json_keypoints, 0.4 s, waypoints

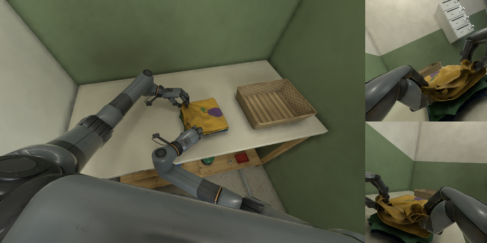R 457 32 858, 72 -12 -69, 38 -76 53, 12, tips 16 32 124, 25 59 126, 6 62 126, -14 60 123. L 598 102 856, -6 -59 -81, -25 79 -56, 8, tips 17 -35 124, 25 -60 126, 6 -59 125, -14 -62 123. Base. Head 11 57. Camera 119 14 1458, 53 11 -84, 20 -98 0
{"right": {"points": [371.3, 46.6, 940.2, 451.2, 44.2, 849.2, 463.2, 20.3, 865.9], "thumb": [15.6, 32.3, 123.6], "index": [24.5, 58.8, 126.3], "middle": [5.6, 61.8, 125.7], "ring": [-13.7, 60.2, 122.7]}, "left": {"points": [605.0, 172.1, 953.2, 594.6, 112.6, 848.6, 601.5, 90.5, 864.2], "thumb": [16.5, -34.9, 123.8], "index": [24.6, -59.7, 125.8], "middle": [5.6, -59.0, 125.5], "ring": [-13.9, -61.8, 122.8]}, "base": [0.0, 0.0, 0.000], "head": [0.199, 1.002]}

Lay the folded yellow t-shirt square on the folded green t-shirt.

{"right": {"points": [365.8, 52.2, 948.4, 436.3, 68.6, 844.5, 467.0, 7.3, 887.1], "thumb": [17.1, 7.6, 123.4], "index": [27.0, 84.6, 125.0], "middle": [5.6, 85.0, 124.6], "ring": [-16.2, 84.7, 121.0]}, "left": {"points": [603.5, 180.7, 961.0, 586.7, 142.2, 841.7, 606.6, 78.3, 886.7], "thumb": [16.5, -7.9, 123.7], "index": [27.3, -84.9, 124.5], "middle": [5.6, -84.8, 124.3], "ring": [-16.2, -85.1, 120.7]}}
